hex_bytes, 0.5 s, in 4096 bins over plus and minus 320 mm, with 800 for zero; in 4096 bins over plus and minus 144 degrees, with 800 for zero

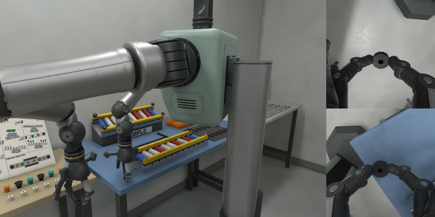R -167 544 929, 0 100 0, -36 0 93, 20, tips 0 -20 145, 23 94 136, 0 18 146, -23 95 136. L -274 464 645, 0 100 0, 90 0 -45, 21, tips 0 21 144, 23 -81 144, 0 -18 146, -23 -78 145. Base. Camera 579, 0 23 97, 100 0 0

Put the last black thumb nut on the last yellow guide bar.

6478C662A7FF800892F428008008008007BD8268007F98008007E180F9EE7F78027FE803862F2B800800800800800800800800800800800800800800800
